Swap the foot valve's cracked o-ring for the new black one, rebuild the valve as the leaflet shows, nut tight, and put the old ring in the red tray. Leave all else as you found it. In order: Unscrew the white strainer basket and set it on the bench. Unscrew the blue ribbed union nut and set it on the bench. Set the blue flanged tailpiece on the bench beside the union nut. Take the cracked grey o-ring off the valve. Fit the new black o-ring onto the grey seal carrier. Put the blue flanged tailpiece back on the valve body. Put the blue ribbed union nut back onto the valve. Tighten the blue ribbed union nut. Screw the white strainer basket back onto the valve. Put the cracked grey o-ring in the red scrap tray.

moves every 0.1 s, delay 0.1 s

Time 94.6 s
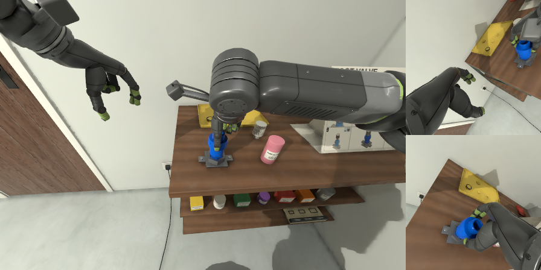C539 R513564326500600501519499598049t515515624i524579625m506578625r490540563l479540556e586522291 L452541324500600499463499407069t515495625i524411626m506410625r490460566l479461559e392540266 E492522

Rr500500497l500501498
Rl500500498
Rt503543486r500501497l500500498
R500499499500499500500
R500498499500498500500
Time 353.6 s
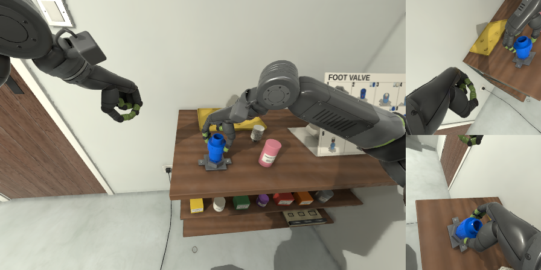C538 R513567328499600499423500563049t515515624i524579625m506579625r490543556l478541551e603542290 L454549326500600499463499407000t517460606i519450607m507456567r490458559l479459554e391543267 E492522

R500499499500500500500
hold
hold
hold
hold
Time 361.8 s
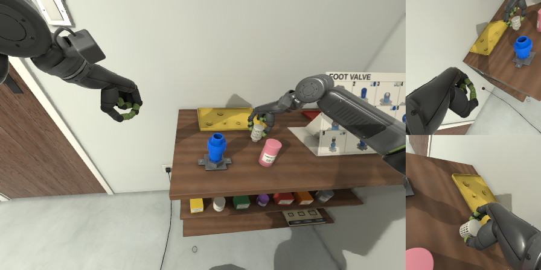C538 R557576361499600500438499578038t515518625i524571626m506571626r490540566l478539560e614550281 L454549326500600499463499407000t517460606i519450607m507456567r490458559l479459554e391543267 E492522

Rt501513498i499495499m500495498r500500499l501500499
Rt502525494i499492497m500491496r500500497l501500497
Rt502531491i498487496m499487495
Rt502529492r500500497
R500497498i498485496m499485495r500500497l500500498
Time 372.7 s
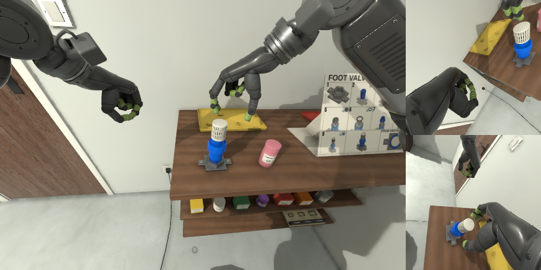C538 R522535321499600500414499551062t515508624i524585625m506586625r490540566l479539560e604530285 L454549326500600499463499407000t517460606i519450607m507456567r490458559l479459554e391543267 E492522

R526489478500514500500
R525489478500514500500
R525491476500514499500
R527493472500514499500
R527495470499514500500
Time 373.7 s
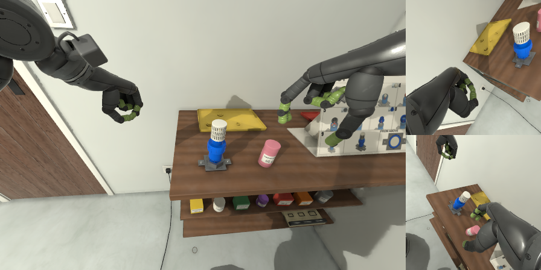C538 R549530296499600501448499585062t515508624i524585625m506586625r490540566l479539560e623530265 L454550327500600499463499407000t517460606i519450607m507456567r490458559l479459554e391544267 E492522

R520499481499510500500
R516498484500509499500e508501486
R510498490
hold
hold
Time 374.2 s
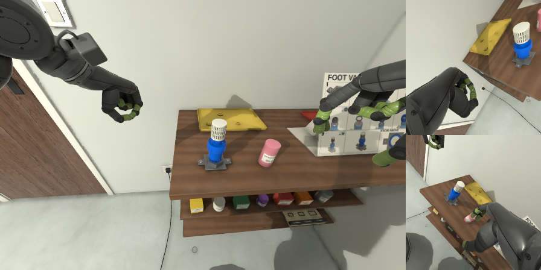C538 R557529289499600501460499592062t515508624i524585625m506586625r490540566l479539560e626531259 L454549326500600499463499407000t517460606i519450607m507456567r490458559l479459554e391543267 E492522

R499499499
hold
hold
R499499498
R498499498
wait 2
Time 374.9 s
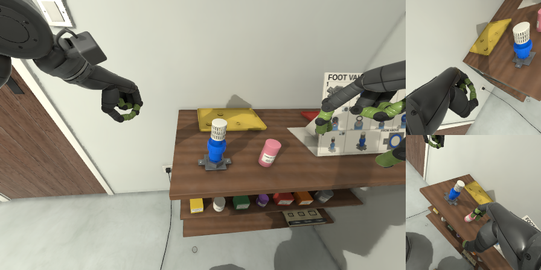C538 R557529289499600501460499592062t515508624i524585625m506586625r490540566l479539560e626531259 L454549326500600499463499407000t517460606i519450607m507456567r490458559l479459554e391543267 E492522

hold
Li500502499
Lt501501503i499498505
Lt500514514i496479517m500500502r500500501
Lt498535519i494457519m500500505r500501503l500501502
Lt497545514i497453511m500500506r500501505l500501504
Lt498535505i500468501m500500506r500501505l500501505
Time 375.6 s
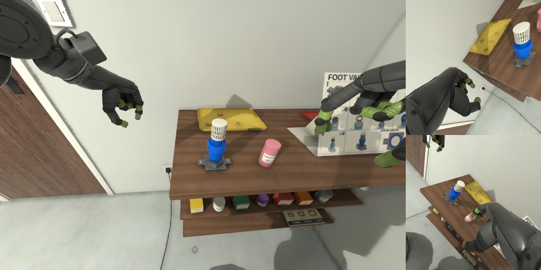C538 R557529289499600501460499592062t515508624i524585625m506586625r490540566l479539560e626531259 L454549326500600499463499407041t516490625i514411627m507457571r490459562l479460556e391543267 E492522

Lt500519499i502484497r500501504l500501504
Lt500509498i501493498
Ll500500501
Lt500503499
L498499498
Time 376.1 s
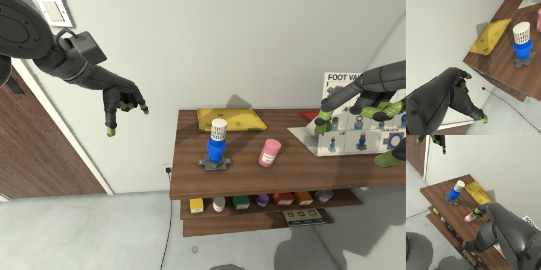C538 R557529289499600501460499592062t515508624i524585625m506586625r490540566l479539560e626531259 L454549326500600499463499407071t515511623i515394624m507457574r490460566l479461560e391543267 E492522

L490502496500498500500
L480506494500495500500
L474510492499494500500
L472513491499493500500
L472515490499493500500
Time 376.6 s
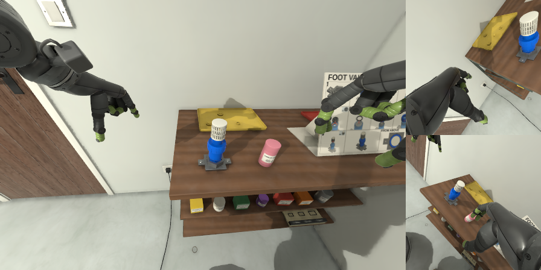C538 R557529289499600501460499592062t515508624i524585625m506586625r490540566l479539560e626531259 L445553324500600498470499405071t515512623i515394624m507457574r490460566l479461560e385547261 E492522

L471517489499492501500
L472518489498492501500
L474519489498491500500
L474522489498491500500
L474525488498490500500
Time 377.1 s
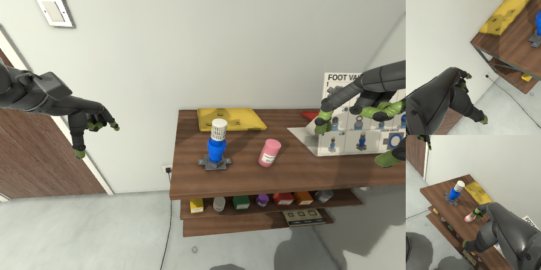C538 R557529289499600501460499592062t515508624i524585625m506586625r490540566l479539560e626531259 L431563318500600496484496401071t515512623i515394624m507457574r490460566l479461560e376552251 E492522

L474528487497490500500e485509473
L474531486497489500500
L473535485497489500500
L473540485497488500500
L474543486497488500500
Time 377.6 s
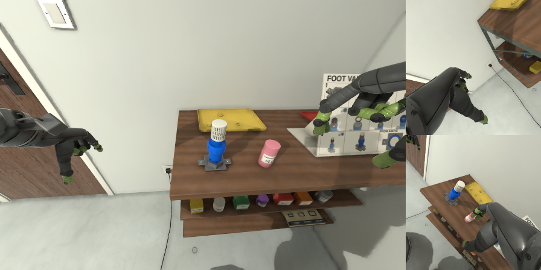C538 R557530289499600501460499592062t515508624i524585625m506586625r490540566l479539560e627531259 L418581312501600491503491400071t515512623i515394624m507457574r490460566l479461560e369558236 E492522

L477546486497488500500
L480547484497488500500
L482547483496487500500
L482548483496487500500
L483550483496488499500
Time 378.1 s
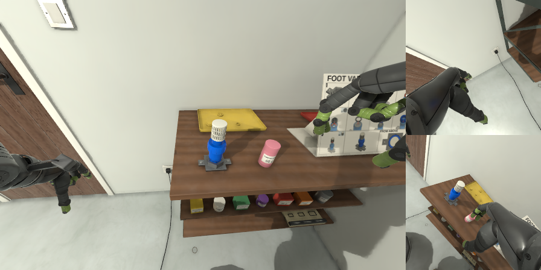C538 R557530289499600501460499592062t515508624i524585625m506586625r490540566l479539560e627531260 L408605304504599485525485404071t515512623i515394624m507456574r490460566l479461560e366563222 E492522

L484551482497488499500
L485550482497488499500
L487552481497488499500
L489553481496489499500
L490552481496489499500e500504495
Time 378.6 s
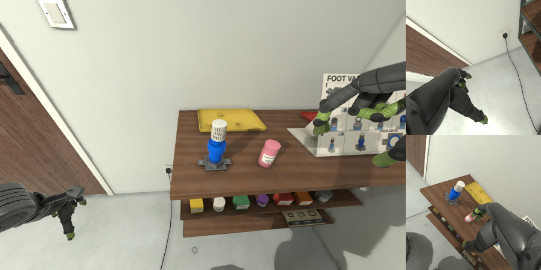C538 R557530289499600501460499592062t515508624i524585625m506586625r490540566l479539560e627531260 L401632295510598481543478413071t515512623i515394624m507456574r490460566l479461560e365565215 E492522

L489552481497488498500
L490551479497489498500
L492553476497489498500
L494554476497489498500
L494555476497489498500
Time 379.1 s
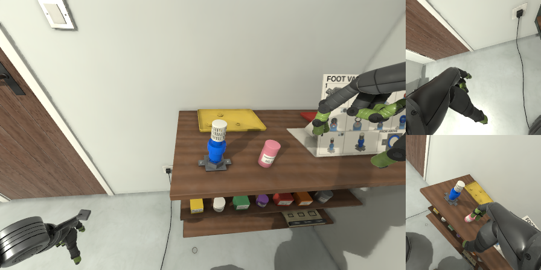C538 R557530290499600501460499592062t515508624i524585625m506586625r490540566l479539560e627531260 L396659284518596477559471424071t515512623i515394624m507456574r490460566l479461560e366570213 E492522

L495555476497490498500
L496554476498491497500
L498552476498491498500e504518505
L499550476498491498500
L501548478498492498500
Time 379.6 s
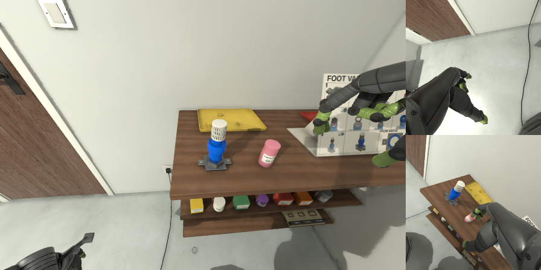C538 R557529289499600501460499592062t515508624i524585625m506586625r490540566l479539560e627531260 L395686272526594477569465436071t515512623i515394624m507456574r490460566l479461560e368579215 E492522

L501546478498493499500
L503546477499493499500
L505545477499493499500
L507544479499494499500
L508543480499494499500
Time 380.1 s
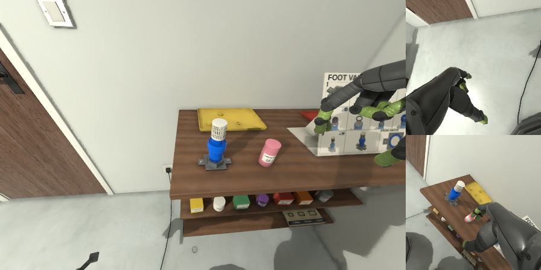C538 R557529289499600501460499592062t515508624i524585625m506586625r490540566l479539560e627531260 L397709261531592477575461446071t515512623i515394624m507456574r490460566l479461560e374592216 E492522

L509541480499495499500e516527503
L510540480499495499500
L511538482499495499500
L513539481499495499500
L513536482500496499500
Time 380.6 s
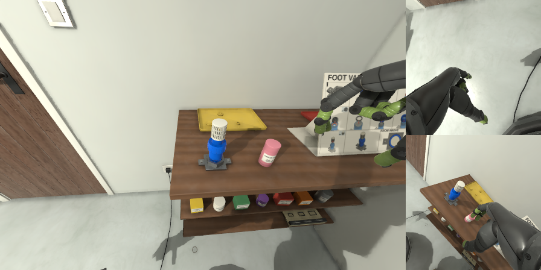C538 R557529289499600501460499592062t515508624i524585625m506586625r490540566l479539560e626531260 L403730251536591478578458454071t515512623i515394624m507456574r490460566l479461560e383606216 E492522

L513533483500496499500
L513531484500496499500
L513530484e524522500
L512528485500498500500
L511526486500497500500
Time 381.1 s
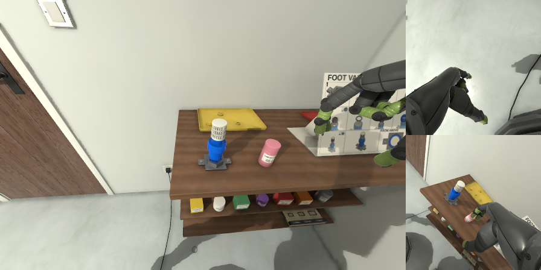C538 R557529289499600501460499592062t515508624i524585625m506586625r490540566l479539560e626531260 L410747244539590480580457458071t515512623i515394624m507456574r490460566l479461560e395619216 E492522

L512523487500497499500
L511520488
L507511493500499500500
hold
hold
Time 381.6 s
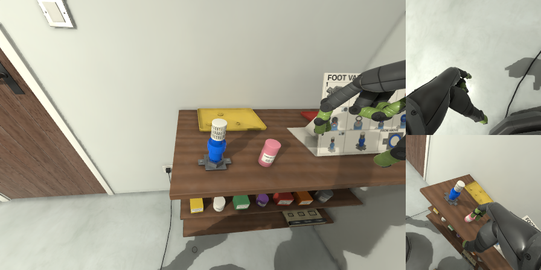C538 R557529289499600501460499592062t515508624i524585625m506586625r490540566l479539560e626531260 L414755239540590481580456461071t515512623i515394624m507456574r490460566l479461560e404625214 E492522

hold
hold
R500499499 L499500501
hold
L499500501
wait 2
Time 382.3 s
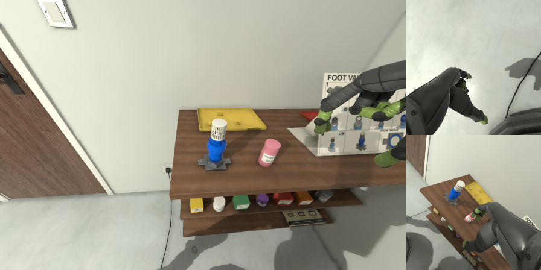C538 R557529289499600501460499592062t515508624i524585625m506586625r490540566l479539560e626531260 L413755239540590481581456461071t515512623i515394624m507456574r490460566l479461560e404625215 E492522

hold
E506501
E524506
E551513
E582521
E610528
E634533
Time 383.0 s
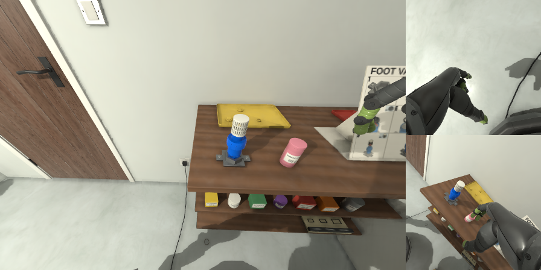C541 R570528275500600501482499598062t515508624i524585625m506586625r490540566l479539560e631529231 L419754259535590473570456443071t515512623i515394624m507456574r490460566l479461560e404624237 E506526

E650537
E659539
E660540
E653539
E637535
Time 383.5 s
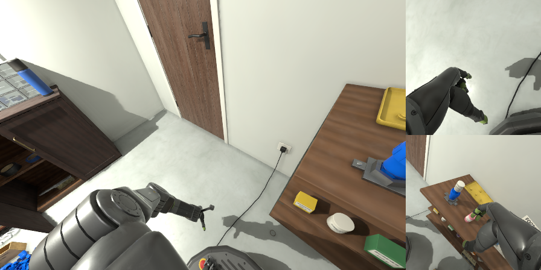C546 R584526212500600501558499581062t515508624i524585625m506586625r490540566l479539560e594528137 L468752310504590456507456411071t515512623i515394624m507456574r490460566l479461560e442622306 E553537

E614528
E585521
E553513
hold
hold
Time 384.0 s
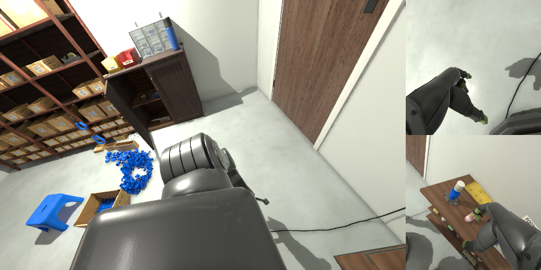C545 R564526173501600501592499540062t515508624i524585625m506586625r490540566l479539560e535528104 L514752317481590460461456419071t515512623i515394624m507456574r490460566l479461560e490622326 E583545

hold
hold
hold
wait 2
R502503501e507506502 L499503499e495505500
R503510501500500501500e517517505 L498510498500500501500e487514499
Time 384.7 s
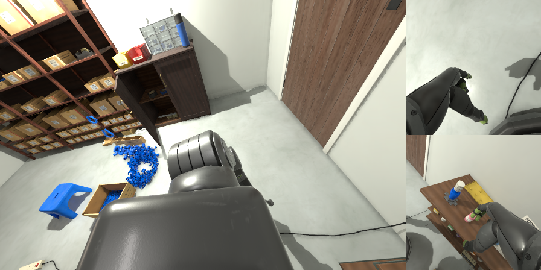C545 R563526172501600501592499538062t515508624i524585625m506586625r490540566l479539560e533528103 L516752316480590460459456420071t515512623i515394624m507456574r490460566l479461560e491622326 E584545

R504520501e525528507 L495518498e481524499
R504526500500500501500e526535507 L496525499500500501500e481530496
R503530500500500501500e523536505 L497530500e484534491
R501527500e517531504 L498528500500500500500e486532494
R500524500e511525502 L498524500500500500500e487529498
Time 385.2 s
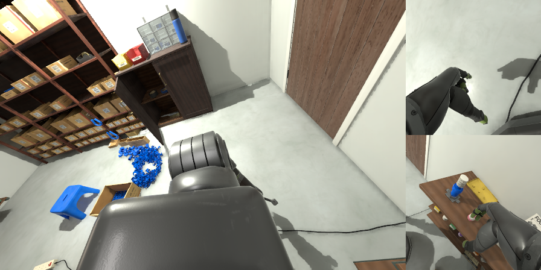C544 R556526171499600501592501538062t515508624i524585625m506586625r490540566l479539560e535530105 L504751314478589460460455420071t515512623i515394624m507456574r490460566l479461560e473623322 E584545

R499521501e506521500 L500521501e488527501
R498521501e505521500 L500521500e488527501
R498521500e504521500 L500522500e488528499
R498520499e503521500 L502521500e487528498
R497519499e502520500 L503520500e486528495
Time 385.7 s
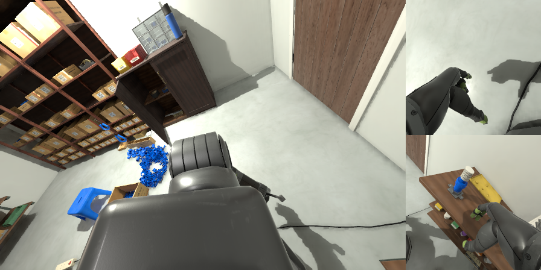C543 R544520170499600501592501539062t515508624i524585625m506586625r490540566l479539560e526524103 L491745313479589460461455420071t515512623i515394624m507456574r490460566l479461560e455619320 E584545

R496516500e502519501 L504517501500500499500e484527494
R495509500500500499500e504514503 L505511500500500498500e482523493
R494501500 L506503500e485514490
R495498500500500499500 L504499501
hold
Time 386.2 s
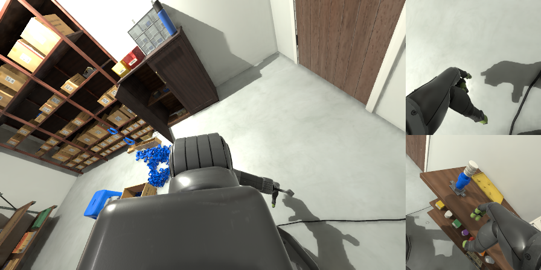C541 R534510169501600501592499540062t515508624i524585625m506586625r490540566l479539560e519516103 L485736312481590460460455420071t515512623i515394624m507456574r490460566l479461560e439615315 E584545

R500501500
hold
hold
E496499
E484496
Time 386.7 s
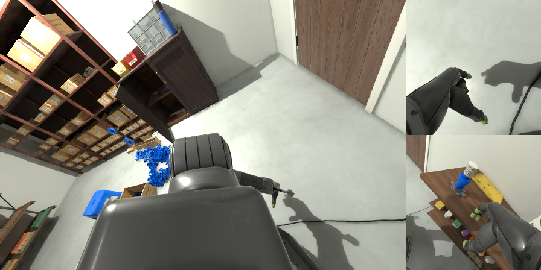C541 R535511169500600501592499540062t515508624i524585625m506586625r490540566l479539560e520516103 L485737312480589460461455420071t515512623i515394624m507456574r490460566l479461560e439615315 E584545

E464492
E442486
E419481
E397475
E376471
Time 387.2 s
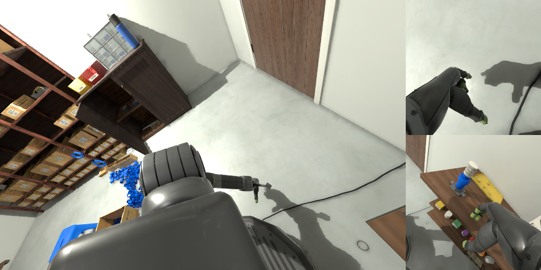C547 R555509185500600501571499570062t515508624i524585625m506586625r490540566l479539560e565514118 L457734300496589455492455411071t515512623i515394624m507456574r490460566l479461560e413613286 E565540

E359466
E345463
E332460
E324458
E319457
